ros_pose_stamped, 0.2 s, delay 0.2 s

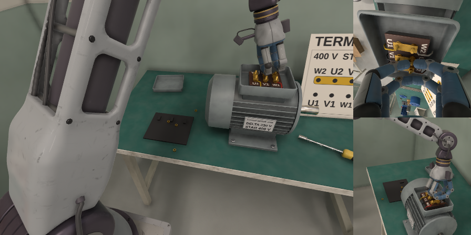R 837 -346 230, -14 -32 -94, 98 11 -18, 5, tips 17 -11 132, 18 10 131, -18 6 129, -18 -5 129. Base. Camera 275 -214 535, 70 23 -68, 25 -96 -7
pose: {position: {x: 0.8367, y: -0.3459, z: 0.2305}, orientation: {x: 0.647, y: 0.741, z: -0.169, w: 0.055}}
gripper: {position: 0.0050}
thumb: {thumb_x: 0.0175, thumb_y: -0.0106, thumb_z: 0.1315}
index: {index_x: 0.0184, index_y: 0.0104, index_z: 0.1311}
middle: {middle_x: -0.0184, middle_y: 0.0056, middle_z: 0.1288}
ring: {ring_x: -0.0184, ring_y: -0.0046, ring_z: 0.1290}
base: {forward: 0.0000, left: 0.0000, turn_left: 0.000}

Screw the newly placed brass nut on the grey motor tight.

pose: {position: {x: 0.8322, y: -0.3472, z: 0.2286}, orientation: {x: 0.705, y: 0.685, z: -0.180, w: 0.035}}
gripper: {position: 0.0000}
thumb: {thumb_x: 0.0182, thumb_y: 0.0064, thumb_z: 0.1175}
index: {index_x: 0.0194, index_y: -0.0136, index_z: 0.1150}
middle: {middle_x: -0.0184, middle_y: -0.0144, middle_z: 0.1138}
ring: {ring_x: -0.0184, ring_y: 0.0153, ring_z: 0.1141}
base: {forward: 0.0001, left: 0.0000, turn_left: 0.000}
